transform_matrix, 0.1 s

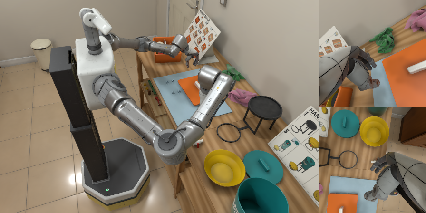R 539 -315 1134, 36 64 -68, -24 -64 -73, 68, tips 12 8 134, 26 93 136, 7 93 135, -11 43 71. L 668 195 978, 0 1 -100, -97 -24 0, 38, tips 14 -24 134, 26 -78 135, 7 -78 135, -11 -43 71. Base. Camera 83 -1002 1919, 20 66 -72, 96 -28 0
right matrix: 0.901 -0.235 0.364 0.539 -0.425 -0.642 0.638 -0.315 0.083 -0.730 -0.679 1.134; gripper: 0.068; thumb: 0.012 0.008 0.134; index: 0.026 0.093 0.136; middle: 0.007 0.093 0.135; ring: -0.011 0.043 0.071
left matrix: 0.243 -0.970 -0.003 0.668 -0.970 -0.243 0.011 0.195 -0.012 0.000 -1.000 0.978; gripper: 0.038; thumb: 0.014 -0.024 0.134; index: 0.026 -0.078 0.135; middle: 0.007 -0.078 0.135; ring: -0.011 -0.043 0.071
base: 0.000 0.000 0.000

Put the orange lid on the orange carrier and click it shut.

right matrix: 0.902 -0.235 0.364 0.539 -0.425 -0.642 0.638 -0.315 0.084 -0.730 -0.679 1.134; thumb: 0.011 0.008 0.134; middle: 0.007 0.092 0.135
left matrix: 0.187 -0.982 -0.005 0.674 -0.982 -0.188 0.005 0.144 -0.006 0.004 -1.000 0.978; thumb: 0.014 -0.023 0.134
